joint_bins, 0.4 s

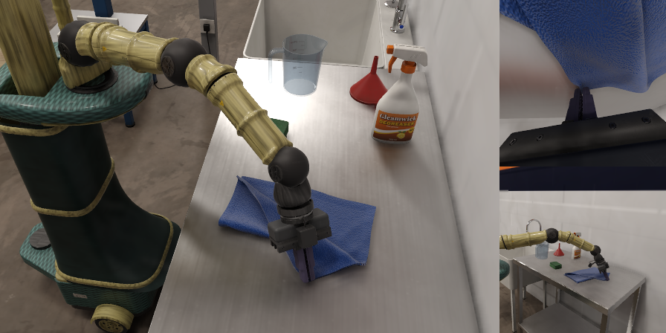R joints 29 72 -16 43 2 40 28, 677 -476 18, 25 -42 -87, 87 50 0, 3. Torso joints 703. Camera 650 -1036 823, -11 72 -68, 99 15 0

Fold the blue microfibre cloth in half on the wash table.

128 125 129 128 127 130 123 7 128
